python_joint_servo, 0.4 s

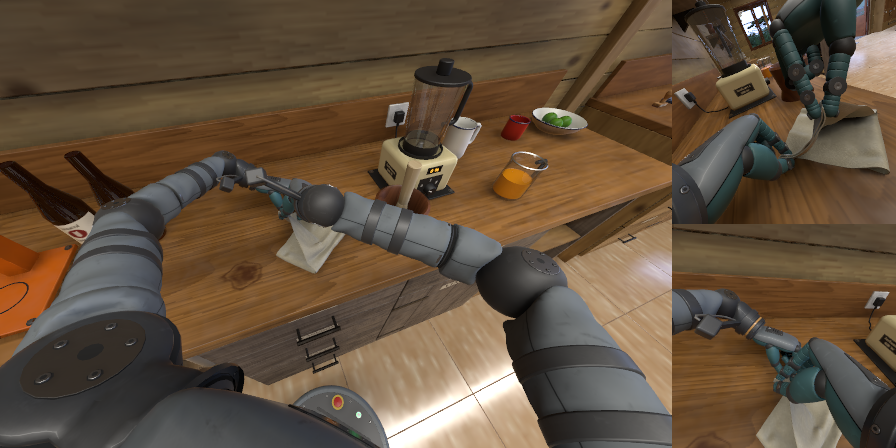R joints 81 -13 -88 80 -138 54 -86, 402 302 107, -11 52 -84, 94 34 9, 0, tips 15 38 126, 17 53 126, 6 45 63, -10 43 56, -22 42 51. L joints 60 62 -69 52 140 -75 -72, 465 319 20, -11 -41 -91, -62 74 -26, 0, tips 15 -38 125, 18 -52 126, 6 -43 72, -10 -40 64, -21 -39 58. Torso joints 731. Camera 125 37 489, 59 28 -76, 43 -90 0
right.servo_j([1.408, -0.222, -1.541, 1.390, -2.402, 0.946, -1.502])
right.gripper.move(0.000)
right.move_thumb(0.015, 0.038, 0.126)
right.move_index(0.017, 0.053, 0.126)
right.move_middle(0.006, 0.045, 0.063)
right.move_ring(-0.010, 0.043, 0.056)
right.move_little(-0.022, 0.042, 0.051)
left.servo_j([1.054, 1.078, -1.207, 0.916, 2.438, -1.310, -1.253])
left.gripper.move(0.000)
left.move_thumb(0.015, -0.038, 0.125)
left.move_index(0.018, -0.052, 0.126)
left.move_middle(0.006, -0.043, 0.072)
left.move_ring(-0.010, -0.040, 0.064)
left.move_little(-0.021, -0.039, 0.058)
torso.move(0.731)

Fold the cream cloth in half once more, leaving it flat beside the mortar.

right.servo_j([1.489, -0.174, -1.546, 1.527, -2.416, 1.030, -1.397])
right.move_thumb(0.017, 0.054, 0.120)
right.move_index(0.019, 0.038, 0.121)
right.move_little(-0.021, 0.042, 0.051)
left.servo_j([1.131, 1.187, -1.186, 1.034, 2.406, -1.319, -1.078])
left.move_thumb(0.016, -0.054, 0.120)
left.move_index(0.019, -0.038, 0.120)
left.move_middle(0.006, -0.043, 0.067)
left.move_ring(-0.010, -0.040, 0.060)
left.move_little(-0.020, -0.040, 0.055)
torso.move(0.732)
